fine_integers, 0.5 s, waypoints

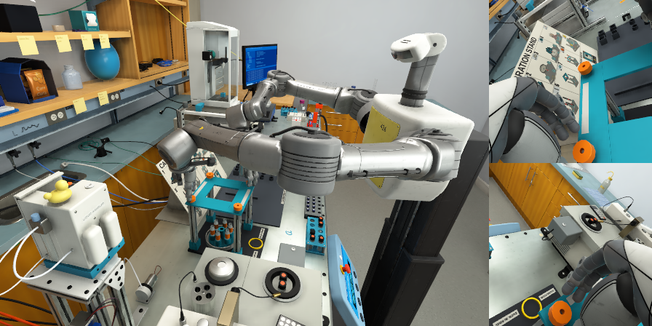R 546 11 243, -4 0 -100, -28 96 1, 41, tips 14 23 134, 26 80 135, 7 80 135, -11 45 69. L 733 134 252, -1 0 -100, -22 98 0, 40, tips 14 -22 134, 26 -78 135, 6 -79 135, -11 -43 71. Base. Camera 527 829 731, 4 -89 -46, -100 -6 3
54594,1063,24290,4392,-30724,-151,4121,1396,2254,13411,2555,7985,13507,691,8005,13506,-1079,4468,6891,73272,13445,25213,3453,-31170,19,3987,1398,-2241,13372,2576,-7821,13524,647,-7875,13518,-1058,-4323,7138,0,0,0

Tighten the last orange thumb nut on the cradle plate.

54441,1213,24379,5405,-30491,-134,3973,1377,2291,13414,2567,7934,13509,682,7985,13508,-1081,4342,7110,73182,13534,25267,3453,-31169,25,3966,1373,-2256,13371,2607,-7874,13488,613,-7895,13525,-1057,-4328,7116,-8,5,5
